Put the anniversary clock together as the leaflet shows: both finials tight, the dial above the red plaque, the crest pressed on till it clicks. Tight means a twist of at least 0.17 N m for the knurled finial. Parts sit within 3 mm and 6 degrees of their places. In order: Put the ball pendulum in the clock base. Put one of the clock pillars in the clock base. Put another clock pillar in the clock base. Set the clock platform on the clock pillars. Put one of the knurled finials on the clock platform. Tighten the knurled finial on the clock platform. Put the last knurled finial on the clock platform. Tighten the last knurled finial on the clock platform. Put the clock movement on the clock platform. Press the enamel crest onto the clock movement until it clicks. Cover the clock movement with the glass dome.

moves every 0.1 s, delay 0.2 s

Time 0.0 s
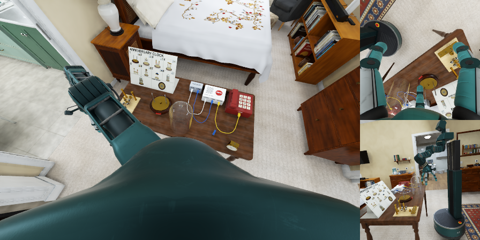C563 R388643332500600500495500600148t500416653i573542653m427542653e433566306 E497562

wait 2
R499502502501498501500
R497504504502496503500
R495507507504493504500
R494510509505490506500
R493513511507487507500
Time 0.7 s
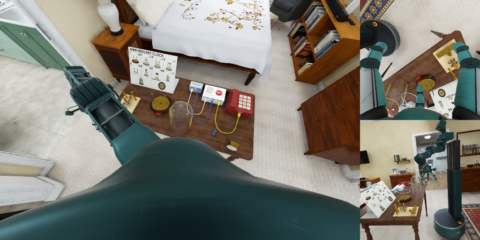C563 R387644334498600502491498600148t500416653i573542653m427542653e433568306 E497562

R491514513508484509500e502519497
R490515514509481509500e503527495
R491517513510478510500e504531494
R491517512511475510500e505531493
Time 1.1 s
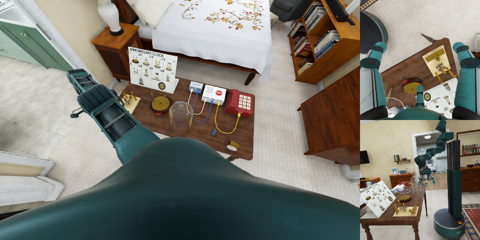C563 R384650339486598510473487595148t500416653i573542653m427542653e433574305 E497562

R492517511512473509500e507532492
R494518508512471508500e508536490
R497516505513469507500e510537488
R501516501513467506500
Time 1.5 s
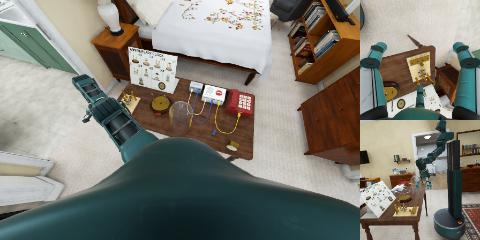C563 R380656344468593516444468576148t500416653i573542653m427542653e436586303 E497562

R506516497513466504500
R511516494512465501500
R516514491512465499500
R521513489511465497500
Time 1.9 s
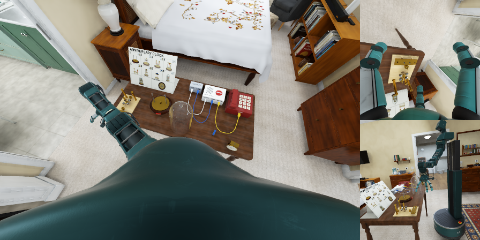C563 R381663344454588514420452536148t500416653i573542653m427542653e440601298 E497562

R527513486511466495500
R531512486510467493500
R535511484509469491500
R538508485508471489500
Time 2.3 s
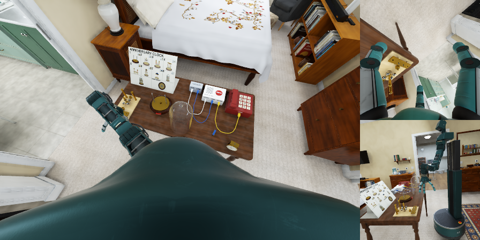C563 R390669339454589504412455486148t500416653i573542653m427542653e448616290 E497562

R540507485507473488500
R541505485507475487500
R542502486506478486500
R541500487505481486500
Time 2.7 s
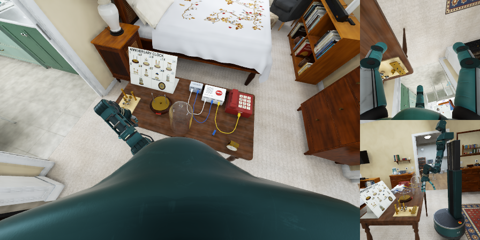C563 R406672332468595498420472447148t500416653i573542653m427542653e457627282 E497562

R538499488503483487500
R535498489502485488500
R531497491502488490500
R526497492502491491500
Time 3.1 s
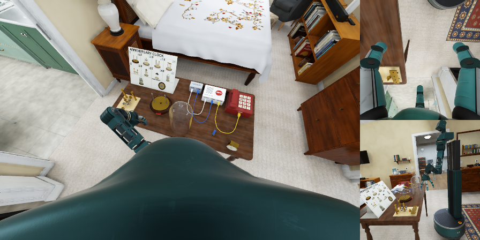C563 R423672327486599498434490426148t500416653i573542653m427542653e465634274 E497562

R521497494501493493500
R515498495501495494500
R509499498
R503500499500499498500
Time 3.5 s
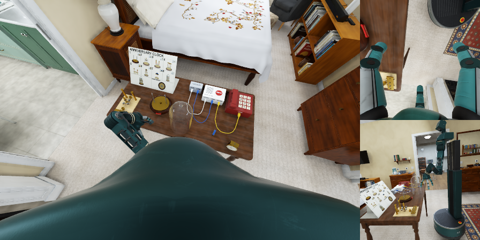C563 R434671324498600500443498418148t500416653i573542653m427542653e470637269 E497562

hold
hold
hold
R510502498500502500500t500502500i498499500m502499500
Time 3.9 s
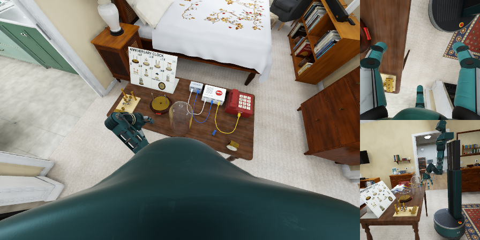C563 R435670324500600500444500417148t500416653i573542653m427542653e471638268 E497562

R521504496500505500500t500508500i493496500m507496500
R532507495500507501500t500512500i490494500m510494500
R537509495500509501500t500511500i490494500m510494500
R534509495500508500500t500508500i491495500m509495500
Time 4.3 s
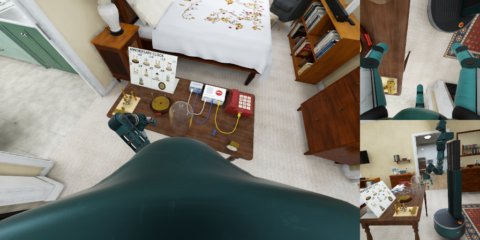C563 R441672323500600500441500420141t500421653i568539653m432539653e473639267 E497562

R526507495500506499500t500505500i491495500m509495500
R517504496500504499500t500505500i491495500m509495500
R510502498t500506500i491495500m509495500
R505501499500502500500t500507500i491495500m509495500
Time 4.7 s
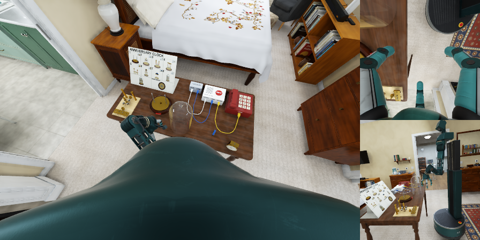C563 R453675321500600500433500426116t500432653i556533653m444533653e481641262 E497562

R503501500500501500500t500508500i490494500m510494500
Rt500508500i490494500m510494500
Rt500508500i490494500m510494500
Rt500508500i490494500m510494500
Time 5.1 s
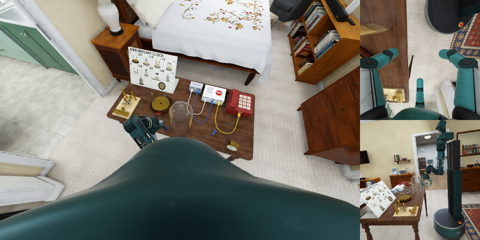C563 R455675320500600500431500427093t500440653i546526653m454526653e483642261 E497562

Rt500508500i489494500m511494500
Rt500509500i489494500m511494500
Rt500512500i489494500m511494500 B500500502
Rt500512500i490494500m510494500 B500500508
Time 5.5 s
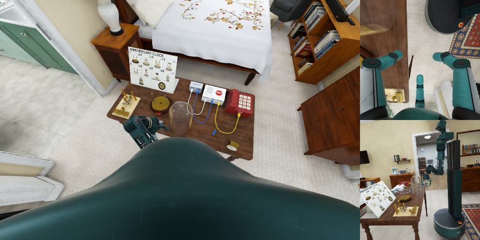C563 R455675320500600500431500427068t500450653i534519653m466519653e483642261 E497562

Rt500513500i495497500m505497500 B500500518
Rt500513499i496498499m504498499 B500500528
R499500499t500504499i495497498m505497498 B500500537
Rt500511496i483490493m517490493 B500500545
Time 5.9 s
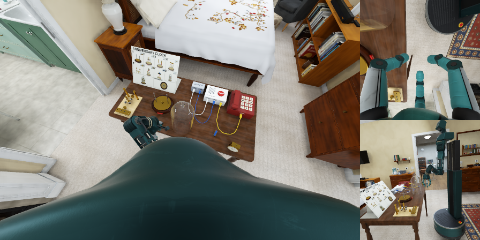C563 R455675320500600500431500427043t500465653i524514653m476514653e483642261 E497562

Rt500504500i499500500m500500501 B500500553
Rt500503501m496502502 B500500561
Rt500497501i506503502m494503502 B500500568
R499500500t500500501i504503502m496502501 B500500573
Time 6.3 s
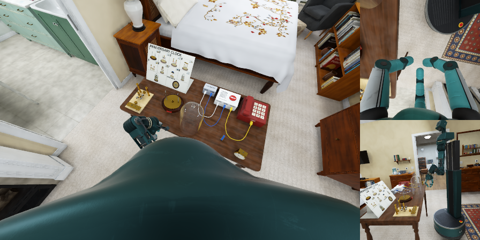C563 R455675320500600500431500427024t500475651i515509650m484509651e484642261 E497562

Ri502501501 B500500578
Ri502501501 B500500582
Rt500501500 B500500585
B500500587
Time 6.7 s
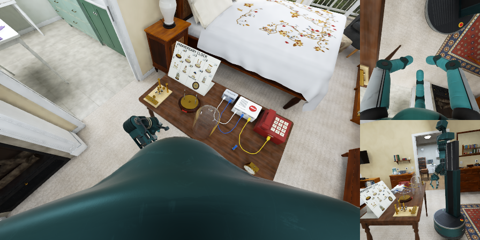C563 R455675320500600500431500427033t500474653i521512652m479512652e484642261 E497562

B500500587
B500500587
B500500586
B500500584
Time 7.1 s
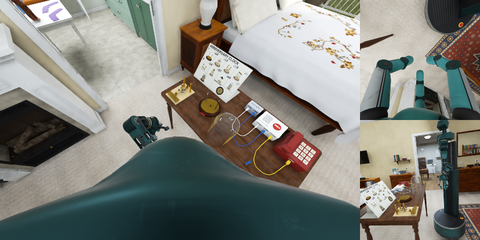C563 R455675320500600500431500427034t500474653i521512653m478512653e484642261 E497562

B500500579
B500500574
B500500569
B500500563
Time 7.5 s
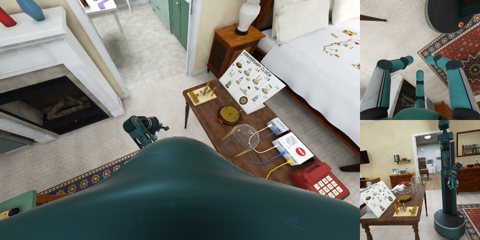C563 R455675320500600500431500427034t500474653i521512653m478512653e484642261 E497562

B500500556
B499500548
R501500500 B499500540
B499500531
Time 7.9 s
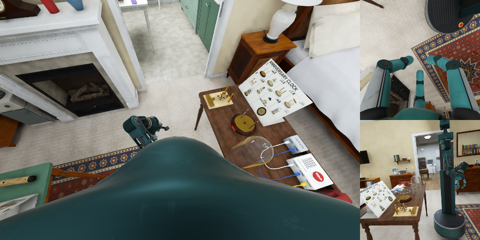C563 R455675320500600500431500427034t500474653i522512653m478512653e483642261 E497562

B500500520
B500500510
R501500501 B503500502
B509500499
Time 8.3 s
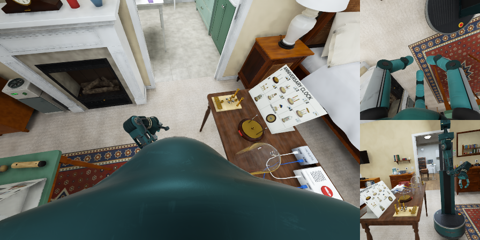C563 R455675320500600500431500427034t500474653i522512653m478513653e483642261 E497562

B519500498
B529500499
B538500499
B546500498
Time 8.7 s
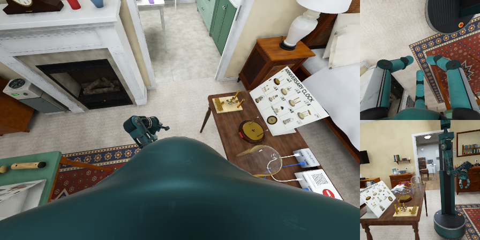C562 R455675321500600501431500427034t500474653i522512653m478512653e483642260 E497562

B554500498
B561500498
B565500498
B569500498
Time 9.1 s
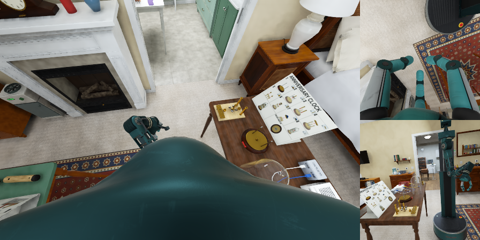C563 R455675321500600500431500427034t500474653i522512653m478512653e483642258 E497562

B572500499
B574500499
B574500499
B573500499
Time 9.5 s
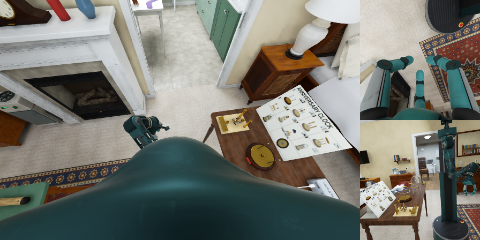C563 R455675320500600500431500427034t500474653i522512653m478512653e483642257 E497562

B570500499
B567500499
B561500499
B556500499
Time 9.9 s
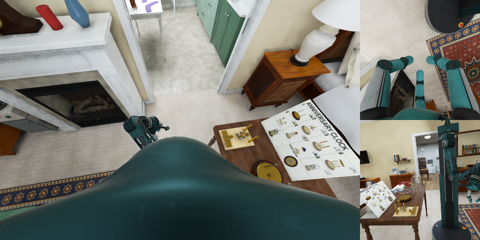C563 R455675320500600500431500427034t500474653i522512653m478512653e483642257 E497562

B548500499
B541500499
B532500500
B523500500
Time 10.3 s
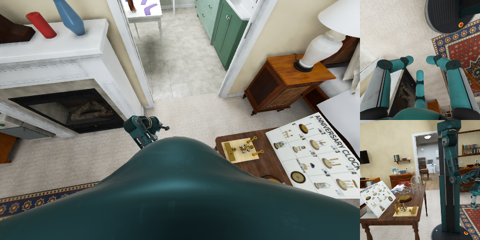C563 R455675320500600500431500427034t500474653i522512653m478513653e483642258 E497562

B512500500
B504500499
B500500494
B499500487
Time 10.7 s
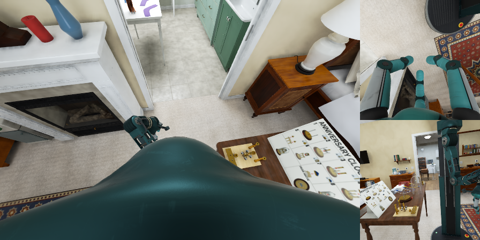C563 R455675320500600500431500427034t500474653i522512653m478513653e483642259 E497562

B500500478
B500500471
B500500463
B500500456
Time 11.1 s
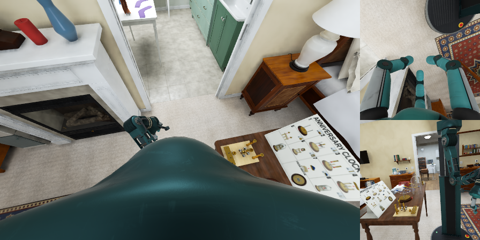C563 R455675321500600500431500427034t500474653i522512653m478512653e483642261 E497562

R501500499 B500500449
B500500442
R501500500 B500500436
B500500431
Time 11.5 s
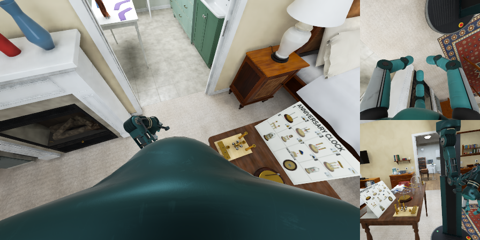C563 R456675320500600500431500427034t500474653i522512653m478513653e482642260 E497562

B500500427
B500500422
R501500500 B500500419
B500500415
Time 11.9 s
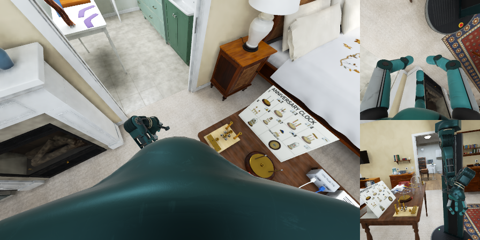C563 R456675320500600500431500427034t500474653i522512653m478513653e482642260 E497562

B500500413
B500500411
B500500411
B500500411
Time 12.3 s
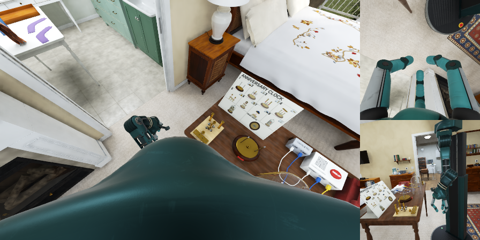C563 R456675321500600500431500427034t500474653i522512653m478513653e482642260 E497562

B500500411
B500500412
B500500415
B500500417
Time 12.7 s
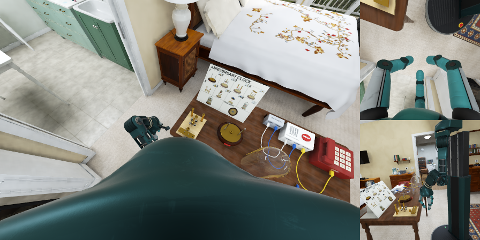C563 R456675321500600500431500427034t500474653i522512653m478513653e482642260 E497562

B500500421
B500500425
B500500430
B500500434
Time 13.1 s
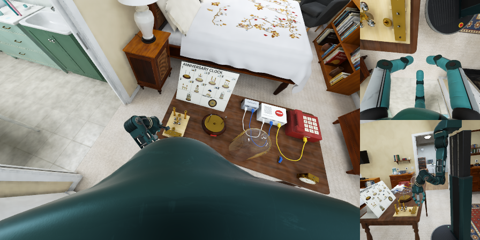C563 R456675320500600500431500427034t500474653i522512653m478513653e482642260 E497562

B500500440
B500500447
R499500500 B500500454
B500500461
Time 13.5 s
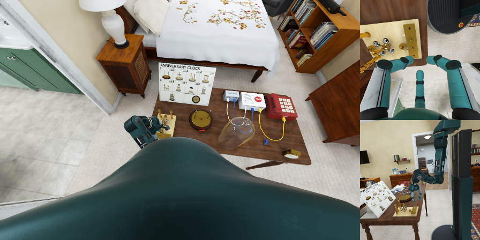C563 R456675321500600500431500427034t500474653i522512653m478513653e482642260 E497562

B500500468
B500500475
B500500483
R499499499 B500500491
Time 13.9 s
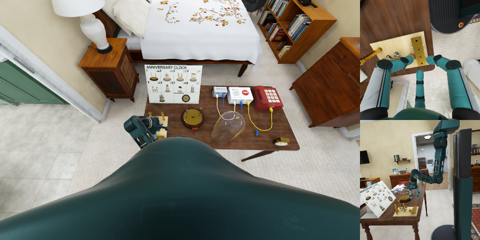C563 R456675321500600500431500427034t500474653i522512653m478512653e483642260 E497562

hold
hold
R499500502
R496499511
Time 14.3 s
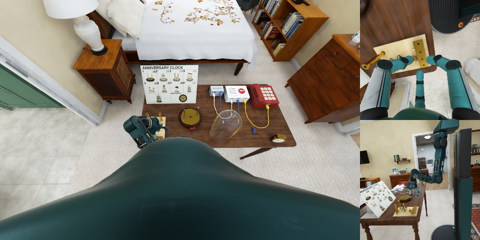C563 R455675320500600500431500427034t500474653i522512653m478513653e483642260 E497562

R492499523500501500500
R486499537
R483500545500501500500
R483500544500501500500
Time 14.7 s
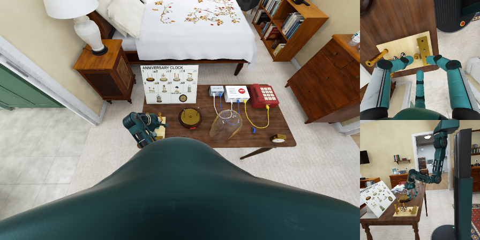C563 R453675327500600500431500428034t500474653i522512653m478513653e480641264 E497562

R486500536
R490499523501501500500
R495500513
R498500506501501500500
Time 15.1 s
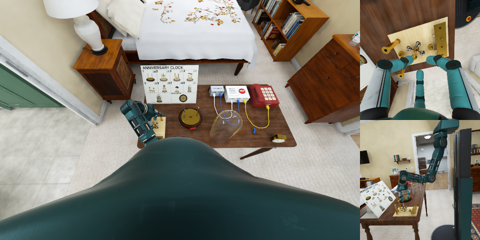C563 R447675343500600499430500429034t500474653i522512653m478513653e472635277 E497562

R499500503
hold
hold
R500500500
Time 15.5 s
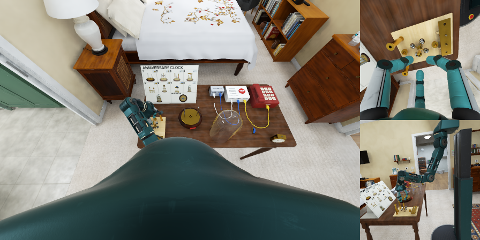C563 R446675345500600500429500430034t500474653i522512653m478513653e470633281 E497562

hold
R501502500
R503510500500503500500
R505519499500506500500
R505525499500506500500
R502525500
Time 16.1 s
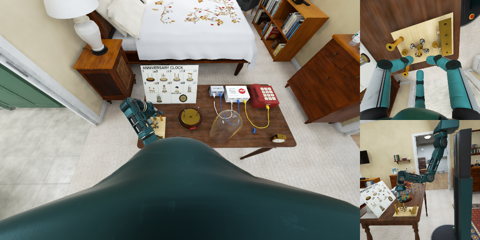C563 R446677346500600500428500430034t500474653i522512653m478513653e470633281 E497562

R500519500
R500512500
R500506501
R500503500
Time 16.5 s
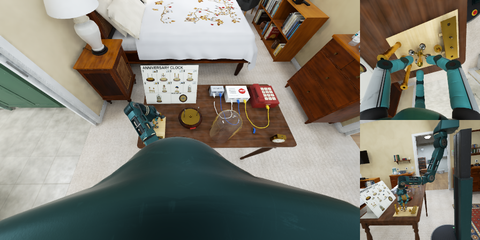C563 R447686345500600500424500434034t500474653i522512653m478513653e471634280 E497562

R500501500
hold
hold
Rt500503500i497499500m503499500
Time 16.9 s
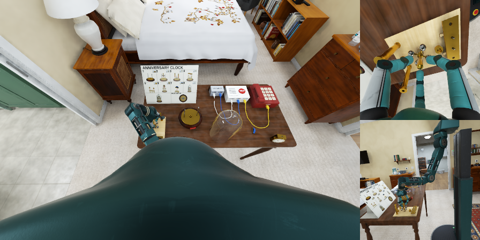C563 R447688345500600500425500434034t500474653i522512653m478513653e471634280 E497562

Rt500509500i493496500m507496500
Rt500512500i489494500m511494500
Ri492495500m508495500
Rt500505498i492496497m508496497
Rt500502500i498499500m502499500
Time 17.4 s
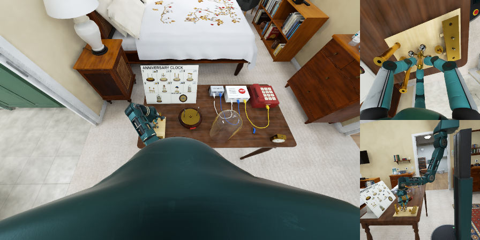C563 R447688345500600500425500434017t500484653i515508653m485508653e471634280 E497562

Rt500504498i495497497m505497497
Rt500511495i486492492m513492493
Rt500518490i478487485m522487485
Rt500519490i476486484m523487484
Rt500513494i483490490m516490490
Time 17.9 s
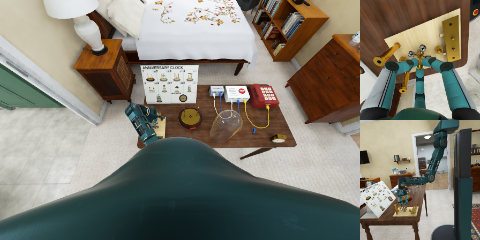C563 R447688345500600500425500434009t500487652i511506652m489506652e471634280 E497562

Ri484491490
Rm516491490
R500497500t500512494i485491491m515491491
R499488500
R500476501t500511494i486491491m514492491
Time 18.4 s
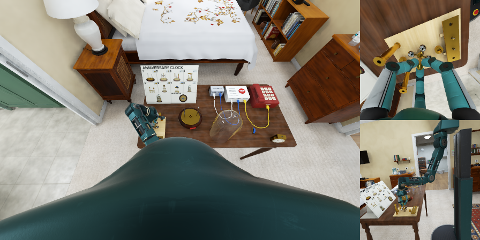C563 R447688345500600500425500434008t500488652i511506652m489506652e471634280 E497562

R508464500500501500500
R519457499t500512494i485491491
R533461498499502500500t500513493i483490490m516490490
R543468498499502500500t500515492i481489488m519489488
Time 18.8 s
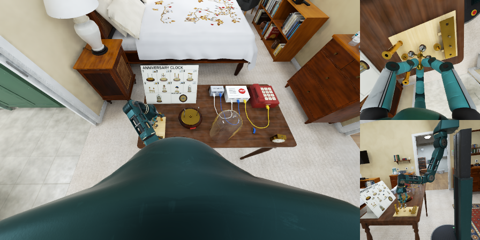C563 R448679345500600500424500435009t500487652i511506652m489506652e472634280 E497562

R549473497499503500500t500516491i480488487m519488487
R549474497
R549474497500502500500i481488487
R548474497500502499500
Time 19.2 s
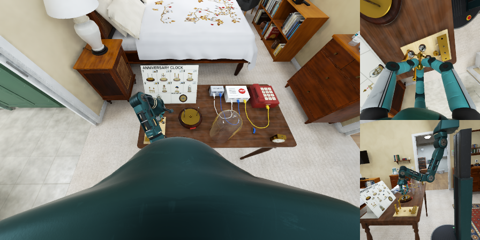C563 R464665345500600500422500437008t500488652i511506652m489506652e477635280 E497562

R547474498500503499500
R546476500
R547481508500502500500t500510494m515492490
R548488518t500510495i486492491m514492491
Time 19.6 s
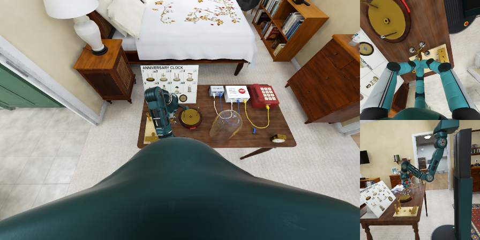C563 R484655344500600500420500439000t500493649i506503649m494503649e484636281 E497562

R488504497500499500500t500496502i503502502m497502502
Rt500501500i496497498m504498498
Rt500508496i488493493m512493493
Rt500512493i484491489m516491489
